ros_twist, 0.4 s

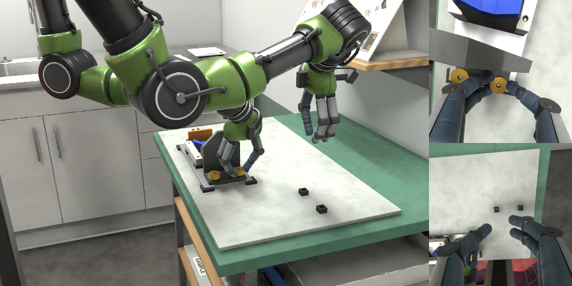R 589 -58 164, 0 0 -100, 2 -100 0, 27, tips 0 -23 145, 12 21 146, -12 22 146. L 464 63 48, -2 17 -98, 99 12 0, 17, tips 0 17 144, 12 -17 146, -12 -18 146. Base. Camera 149 -814 487, 26 89 -37, 96 -29 -3

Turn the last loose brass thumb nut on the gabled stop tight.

right_twist: {linear: {x: 0.000, y: -0.001, z: 0.000}, angular: {x: 0.00, y: 0.00, z: 0.00}}
right_gripper: {position: 0.027}
right_thumb: {thumb_x: 0.000, thumb_y: 0.000, thumb_z: 0.000}
right_index: {index_x: 0.000, index_y: 0.000, index_z: 0.000}
right_middle: {middle_x: 0.000, middle_y: 0.000, middle_z: 0.000}
left_twist: {linear: {x: -0.001, y: 0.000, z: 0.001}, angular: {x: -0.01, y: 0.00, z: -0.16}}
left_gripper: {position: 0.002}
left_thumb: {thumb_x: 0.000, thumb_y: 0.000, thumb_z: 0.000}
left_index: {index_x: 0.000, index_y: 0.000, index_z: 0.000}
left_middle: {middle_x: 0.000, middle_y: 0.000, middle_z: 0.000}
cmd_vel: {linear: {x: 0.000, y: 0.000}, angular: {z: 0.000}}
